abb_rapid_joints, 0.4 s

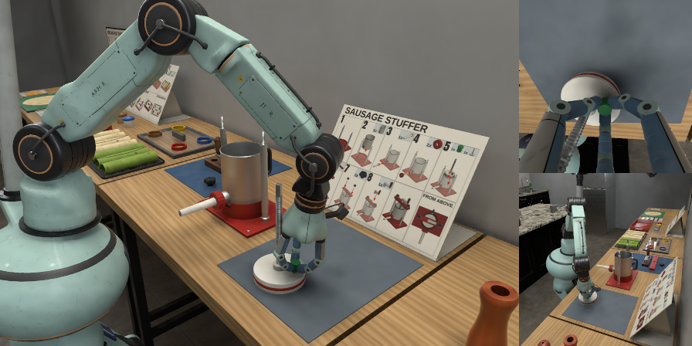R joints 53 40 92 12 55 70, 295 -397 52, -6 18 -98, -66 -75 -10, 10, tips 0 -14 144, 11 6 143, -11 5 143. Torso joints 277. Base. Camera -196 -913 566, 57 72 -40, 78 -62 -3
MoveAbsJ [53.2,39.8,91.9,11.7,54.8,69.6], vmax, fine, tool0;
g_MoveTo 9.9;
Set_thumb [0.0,-14.1,143.7];
Set_index [11.4,6.0,143.0];
Set_middle [-10.5,5.4,143.1];
Set_torso [276.9];
Set_base [0.0,0.0,0.0];

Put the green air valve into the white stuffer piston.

MoveAbsJ [53.1,39.7,93.0,11.8,53.2,69.5], vmax, fine, tool0;
g_MoveTo 0.0;
Set_thumb [1.0,0.8,135.2];
Set_index [-3.7,-2.6,133.7];
Set_middle [4.3,-5.1,132.6];
Set_base [0.0,0.1,0.0];
